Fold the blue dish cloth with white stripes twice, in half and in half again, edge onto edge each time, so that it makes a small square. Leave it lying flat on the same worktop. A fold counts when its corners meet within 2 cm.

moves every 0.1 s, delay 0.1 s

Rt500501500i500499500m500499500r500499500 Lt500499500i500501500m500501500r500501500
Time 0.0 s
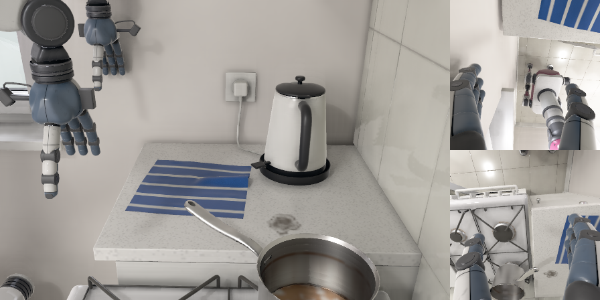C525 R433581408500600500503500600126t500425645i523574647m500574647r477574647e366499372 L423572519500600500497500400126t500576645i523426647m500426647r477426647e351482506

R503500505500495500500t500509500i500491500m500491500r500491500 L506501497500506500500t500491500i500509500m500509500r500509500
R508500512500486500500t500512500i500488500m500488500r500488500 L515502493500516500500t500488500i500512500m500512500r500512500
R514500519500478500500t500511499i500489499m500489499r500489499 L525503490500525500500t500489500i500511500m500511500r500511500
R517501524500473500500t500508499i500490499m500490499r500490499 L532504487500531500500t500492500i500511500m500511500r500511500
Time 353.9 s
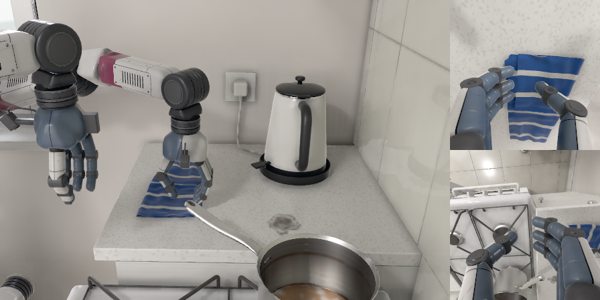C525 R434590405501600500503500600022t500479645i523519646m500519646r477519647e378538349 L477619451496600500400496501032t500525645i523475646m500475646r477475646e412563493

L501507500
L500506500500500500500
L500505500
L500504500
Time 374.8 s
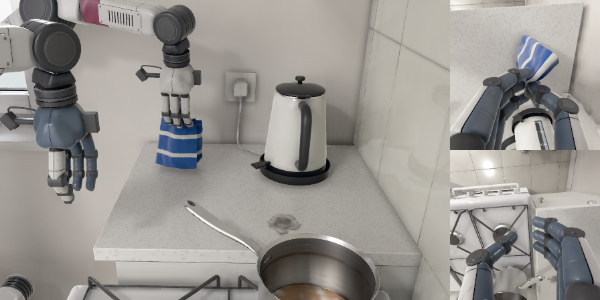C525 R434590405501600500503500600022t500479645i523519646m500519646r477519647e375529352 L472593492500599514522486596002t500514644i523501645m500494647r477503645e397532510

L500499498500518502500
L500500498500518502500
L500500498500518503500
L500500497500518503500
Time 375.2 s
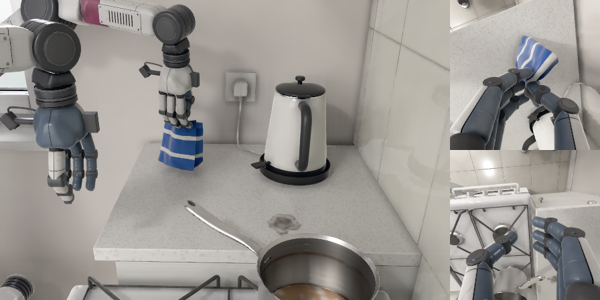C525 R434589405501600500503500600022t500479645i523519646m500519646r477519647e375529352 L472593491500599514547487587002t500514644i523501645m500494647r477503645e397532510

L500500497500518503500
L500500498500518502500
L500500498500517502500
L500500498500516502500
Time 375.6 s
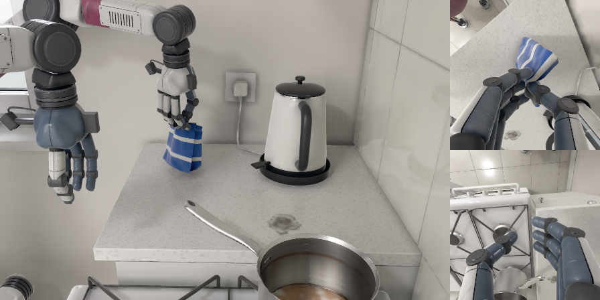C525 R434590405501600500503500600022t500479645i523519646m500519646r477519647e375529352 L472593490500599514569490572002t500513644i523501645m500494647r477503645e398533511

L500500498500514502500
L500499498500512502500
L500499499500510502500
L500500499500509501500
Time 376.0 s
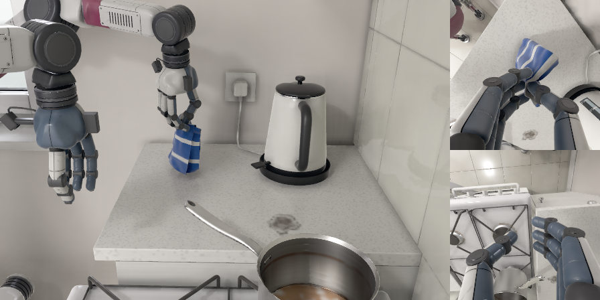C525 R434590405501600500503500600022t500479645i523519646m500519646r477519647e375529352 L472592489500599514582492557002t500513644i523501645m500494647r477503645e398533511

L500500499500506501500
L500500499500504501500
hold
L500500500
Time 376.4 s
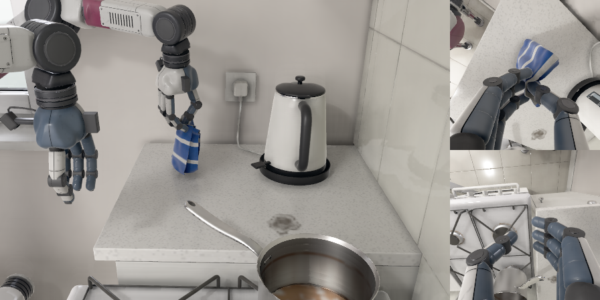C525 R434590405501600500503500600022t500479645i523519646m500519646r477519647e375529352 L472592489500599514588494547002t500513644i523502645m500494647r477503645e399534511

hold
hold
hold
hold
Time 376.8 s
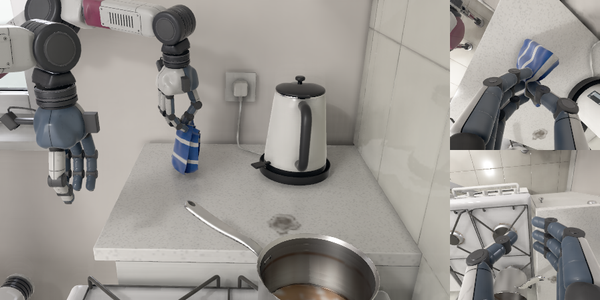C525 R434590405501600500503500600022t500479645i523519646m500519646r477519647e375529352 L472592489500599514588494547002t500513644i523502645m500494647r477503645e399534511

hold
hold
hold
Lt500499500i500499500m500501499r500498500
Lt500500501i500498500m500499500
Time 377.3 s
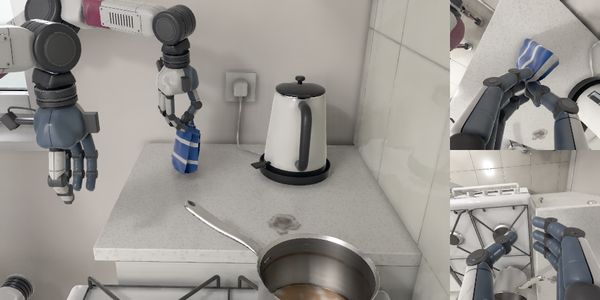C525 R434590405501600500503500600022t500479645i523519646m500519646r477519647e375529352 L472592489500599514588494547002t500513644i523502645m500494647r477503645e399534511

hold
Li500498500m500501499r500498500
Li500498500r500498500
Li500498500
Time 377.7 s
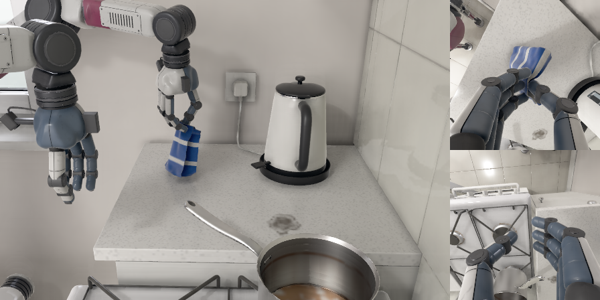C525 R434590405501600500503500600022t500479645i523519646m500519646r477519647e375529352 L472592489500599514588494547003t500514645i523499645m500493647r477500645e399534511

Li500498500r500498500
Li500498500r500498500
Li500498500
Li500498500r500498500
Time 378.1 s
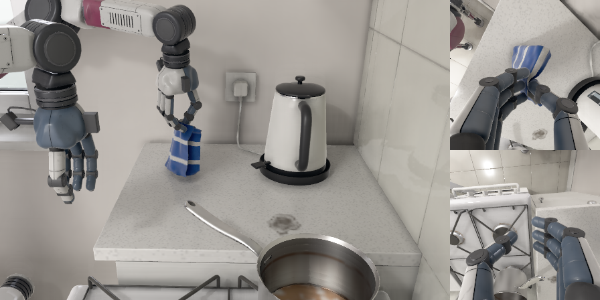C525 R434590405501600500503500600022t500479645i523519646m500519646r477519647e375529352 L472592489500599514588494547003t500514645i523497645m500493646r477498645e399534511

Li500497500r500498500
Lm500502499
Li500497501r500498500
Li500496501r500498500
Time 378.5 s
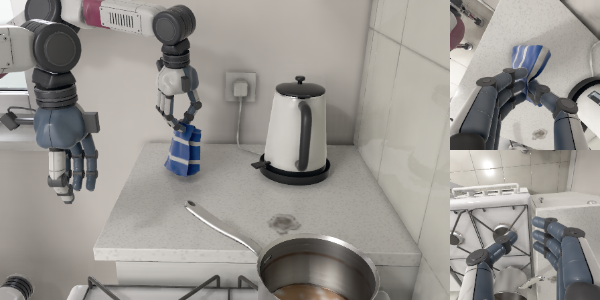C525 R434590405501600500503500600022t500479645i523519646m500519646r477519647e375529352 L472592489500599514588494547003t500514645i523494645m500494646r477496645e399534511

Lr500497500
Li500497501r500497501
Li500497501r500497501
Lr500497501
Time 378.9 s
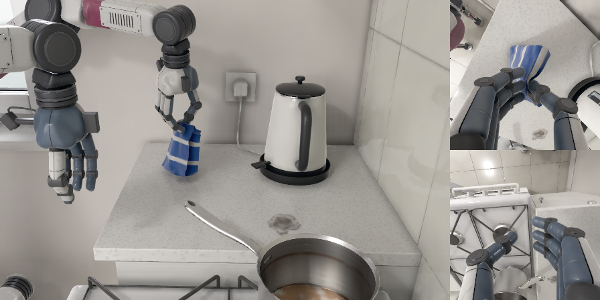C525 R434590405501600500503500600022t500479645i523519646m500519646r477519647e375529352 L472592489500599514588494547003t500514645i523491646m500494646r477493646e399534511

Lr500497501
Lr500497501
hold
Lr500498500
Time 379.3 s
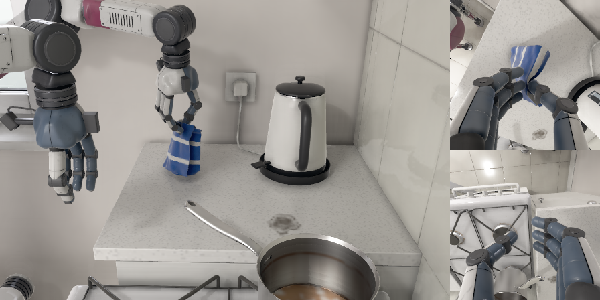C525 R434590405501600500503500600022t500479645i523519646m500519646r477519647e375529352 L472592489500599514588494547003t500514645i523489647m500494646r477490647e399534511

hold
hold
hold
hold
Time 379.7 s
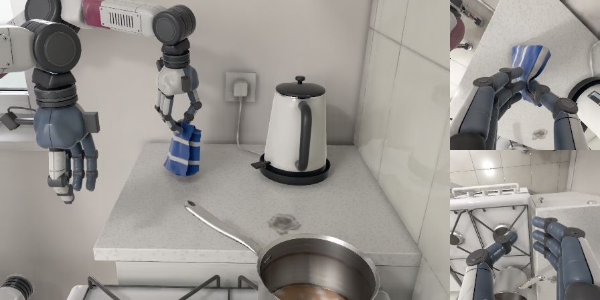C525 R434590405501600500503500600022t500479645i523519646m500519646r477519647e375529352 L472592489500599514588494547003t500514645i523489647m500494646r477489647e399534511

hold
hold
hold
hold
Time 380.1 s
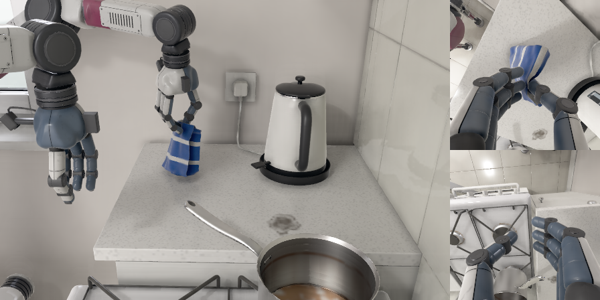C525 R434590405501600500503500600022t500479645i523519646m500519646r477519647e375529352 L472592489500599514588494547003t500514645i523489647m500494646r477489647e399534511

hold
hold
hold
hold
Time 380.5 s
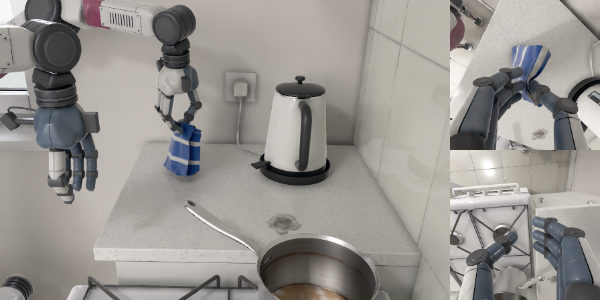C525 R434590405501600500503500600022t500479645i523519646m500519646r477519647e375529352 L472592489500599514588494547003t500514645i523489647m500494646r477489647e399534511

hold
hold
hold
hold
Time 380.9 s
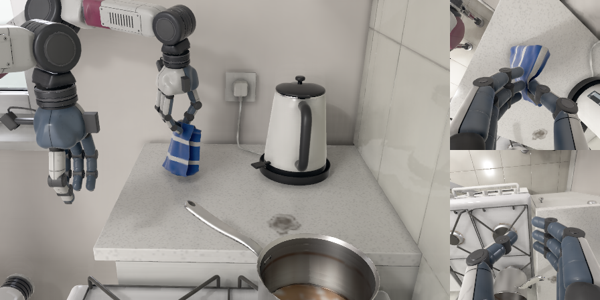C525 R434590405501600500503500600022t500479645i523519646m500519646r477519647e375529352 L472592489500599514588494547003t500514645i523489647m500494646r477489647e399534511

hold
hold
hold
hold
